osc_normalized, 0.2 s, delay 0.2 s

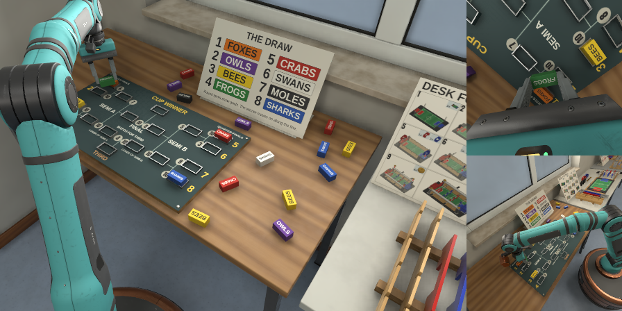R 514 651 878, -5 -16 -99, -94 34 0, 49. Camera 108 -400 1556, 49 51 -71, 72 -69 0

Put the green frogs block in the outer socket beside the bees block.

[-0.282, 0.009, -0.015, 0.010, 0.002, -0.433, 0.29]
